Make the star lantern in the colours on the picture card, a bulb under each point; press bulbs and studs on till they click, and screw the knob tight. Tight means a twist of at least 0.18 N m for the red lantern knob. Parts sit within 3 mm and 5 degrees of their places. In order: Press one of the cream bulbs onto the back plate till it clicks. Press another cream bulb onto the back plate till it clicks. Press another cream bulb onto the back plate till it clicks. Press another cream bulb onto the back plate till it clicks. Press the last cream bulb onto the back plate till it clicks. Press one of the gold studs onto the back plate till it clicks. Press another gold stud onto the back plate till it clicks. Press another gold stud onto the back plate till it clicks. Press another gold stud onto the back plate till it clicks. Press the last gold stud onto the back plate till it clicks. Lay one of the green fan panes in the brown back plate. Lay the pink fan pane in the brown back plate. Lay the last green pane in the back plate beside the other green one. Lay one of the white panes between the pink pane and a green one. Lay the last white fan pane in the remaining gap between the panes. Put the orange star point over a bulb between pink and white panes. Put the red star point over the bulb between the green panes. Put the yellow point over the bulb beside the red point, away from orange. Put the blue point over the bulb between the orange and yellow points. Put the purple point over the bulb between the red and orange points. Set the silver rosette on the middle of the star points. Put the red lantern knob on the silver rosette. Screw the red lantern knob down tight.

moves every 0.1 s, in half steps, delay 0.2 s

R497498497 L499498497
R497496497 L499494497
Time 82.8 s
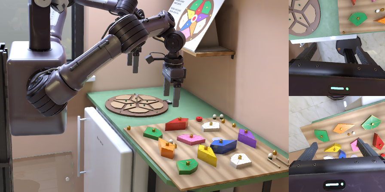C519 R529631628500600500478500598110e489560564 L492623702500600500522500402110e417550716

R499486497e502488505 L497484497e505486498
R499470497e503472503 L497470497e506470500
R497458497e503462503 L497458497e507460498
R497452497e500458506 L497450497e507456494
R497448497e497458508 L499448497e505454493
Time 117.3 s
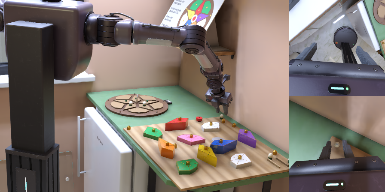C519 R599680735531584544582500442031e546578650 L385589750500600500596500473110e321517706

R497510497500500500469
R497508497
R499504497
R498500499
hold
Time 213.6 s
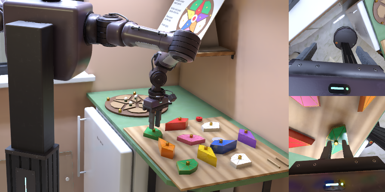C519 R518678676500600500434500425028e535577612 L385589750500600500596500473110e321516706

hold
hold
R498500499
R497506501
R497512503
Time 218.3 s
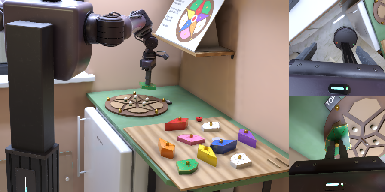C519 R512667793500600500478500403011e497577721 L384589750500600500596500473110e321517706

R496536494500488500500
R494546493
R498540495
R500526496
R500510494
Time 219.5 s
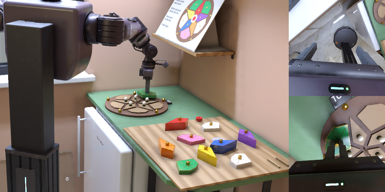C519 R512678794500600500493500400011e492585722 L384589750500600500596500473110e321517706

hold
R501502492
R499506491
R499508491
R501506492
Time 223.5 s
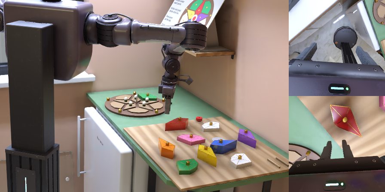C519 R534673707500600500484500401028e546574643 L385589750500600500596500473110e321517706

R549500407500504500500
R547502407e466500425
R547502409500504500500e465488434
R545504414e464494442
R539510423e468500454
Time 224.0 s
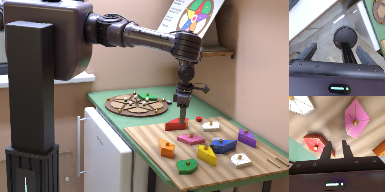C519 R549673681499600500481500402028e537578615 L385589750500600500596500473110e321516706

R524518447500502500500e483498477
R507522475498502499500e497502497
R500516496e503502503
hold
hold
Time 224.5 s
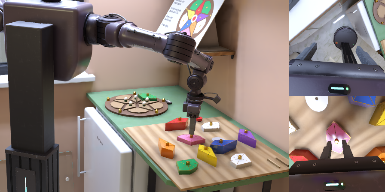C519 R556678666499600500479500402028e531578605 L385589750500600500596500473110e321517706

hold
R497504497
R498510495
R497512497
R496510499
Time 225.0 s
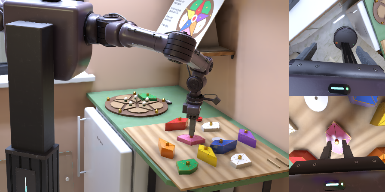C519 R556679666500600500479500402028e531577605 L385589750500600500596500473110e321516707

R498508499
R498506499500500500472
R496504499
R496502499
R498500499
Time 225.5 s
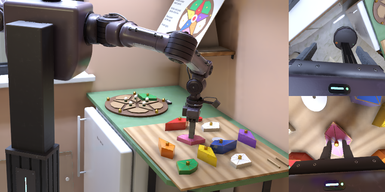C519 R556682666499600500479499402028e532577607 L385589750500600500596500473110e321516707

hold
hold
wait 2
R500486500501498498500
R501474498501494498500
R499478497500486500500
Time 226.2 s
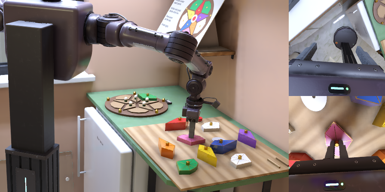C519 R556682666499600500479500402011e532577607 L385589750500600500596500473110e321516707

R496488499500474500500
R496494500500458500500e501502503
R496496500500444500500
R496498499500432500500
R498500499500424500500
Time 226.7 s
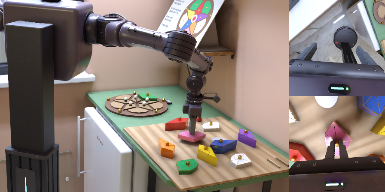C519 R556678667500600500506500400011e531577606 L385589750500600500596500473110e321517707

R498500499500422500500e505492504
R498498499500420500500
R499498497500420500500
R498498499500420500500e503494503
R498498499502420501500
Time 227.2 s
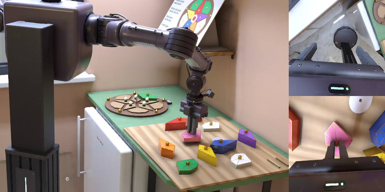C519 R556679667500600499572500431011e532574607 L385589750500600500596500473110e321517706

R498498499502422501500
R499498497500428500500
R499498497500438500500e503498503
R499496497500450500500
R501494498501460498500
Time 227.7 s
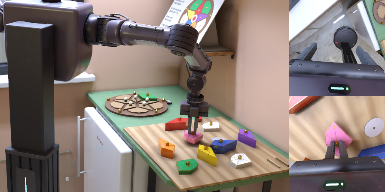C519 R556679667500600500600500497011e533571608 L385589750500600500596500473110e322517706

R499482497500470500500
R496468500500480500500
R488462508500490500500
R480462520
R462470546e514512520
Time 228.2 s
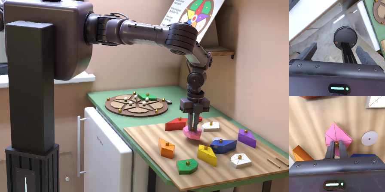C519 R556674667500600500596500527011e532570607 L385589750500600500596500473110e321516707

R447480568e527516538
R435490576e535514556
R430496579e537512563
R428494578
R429492576
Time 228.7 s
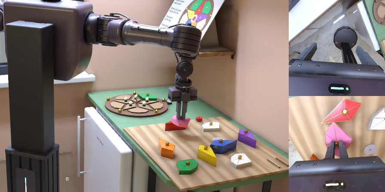C519 R543668683500600499596500527011e536572613 L385589750500600500596500473110e322516707

R428494578
R428498578500498500500
R428498580
R428496580
R428498578e502510610
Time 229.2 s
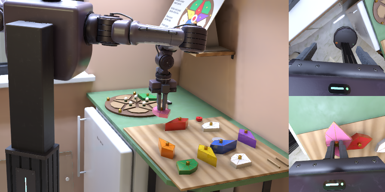C519 R524668705500600499596500528011e545576637 L385589750500600500596500473110e321516706

R429500576e493506611
R427500575e483494615
R428498578e474480616
R430500579e465474613
R434502576e455480603
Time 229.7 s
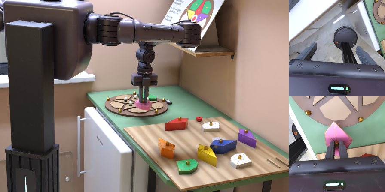C519 R504668728500600499596500528011e544577668 L385589750500600500596500473110e321516706

R432498575e447490596
R430498574
R432502575
R436510570e433492578
R450522554e439494561
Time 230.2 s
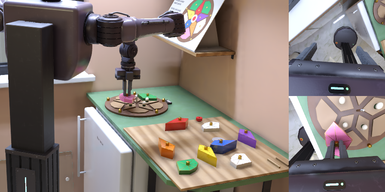C519 R485668750500600499596500528011e531573696 L384589750500600500596500473110e321517706

R469532533
R485538512
R497532501
R501518496
hold
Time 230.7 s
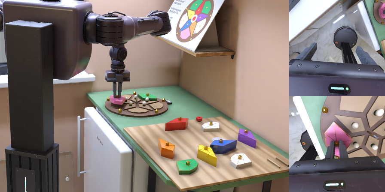C519 R474676761500600499596500528011e518575710 L384589750500600500596500473110e321516706

hold
hold
R501498498
hold
R503498497
hold
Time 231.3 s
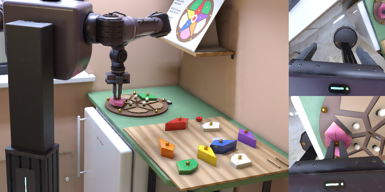C519 R475678761500600499596500528011e518577710 L384589750500600500596500473110e321516706

hold
hold
R501504498
R499510497501500498500
hold
R499502497
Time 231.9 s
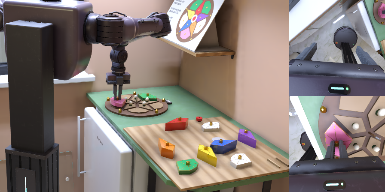C519 R475679761500600499596500528011e518577710 L384589750500600500596500473110e321516706

R499502497
R500506496
R501508496
R501508498
R501506498
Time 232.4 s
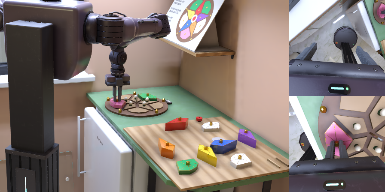C519 R475680761501600500596499528011e517578710 L384589750500600500596500473110e321516706

R503504499
hold
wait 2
R501500498500500500514
R501500498500500500513
hold
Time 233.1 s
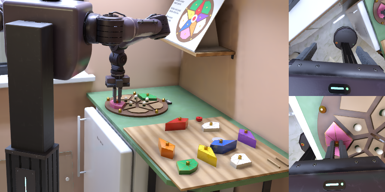C519 R475682761501600500596500528011e517579710 L384589750500600500596500473110e321516706

hold
R499496497
R500480496
R501464492502502501500
R513460471502506501500
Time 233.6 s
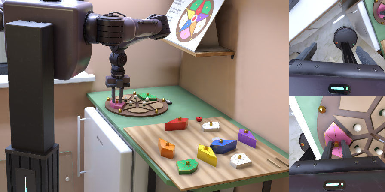C519 R475682761501600499596500528024e517579710 L384589750500600500596500473110e321516706

R527466444500508500500
R535476423500512500500
R539488406500514500504
R541494400499514502500
R541498400497516501500e552496423
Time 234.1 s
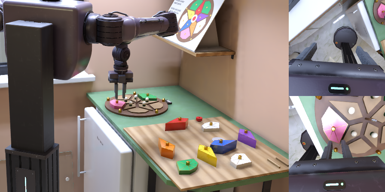C519 R480673750501600500598499522024e527574701 L384589750500600500596500473110e321516706

R543500401498516499500e544496420
R542500403500514500500e542500409
R544498403500514500500e538502399
R544496403498516499500
R543500401498516499500
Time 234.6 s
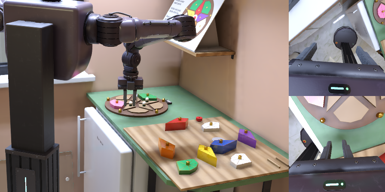C519 R492673723500600500600500507028e542574677 L384589750500600500596500473110e321517706

R543502401500514500500
R543500401500514500500
R546498400498516499500
R548496398498516499500
R543494401500514500500
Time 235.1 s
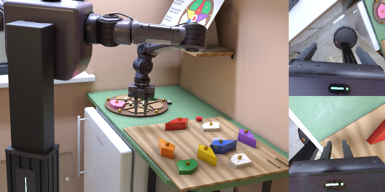C519 R504672696500600500600500493028e546576641 L385589750500600500596500473110e321517706

R540496404500516500500
R537500405498516499500
R541500402498516499500
R541500400500514500500
R542500405501514498500
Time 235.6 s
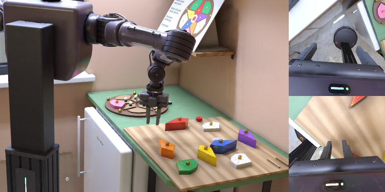C519 R517672668500600500598500478028e528575601 L385589750500600500596500473110e321516707

R541500406501516498500e426450458
R545498408500516500500e451426482
R549496409500516500500e471416502
R549498409500516500500e486418516
R546500406500514500500e495424524
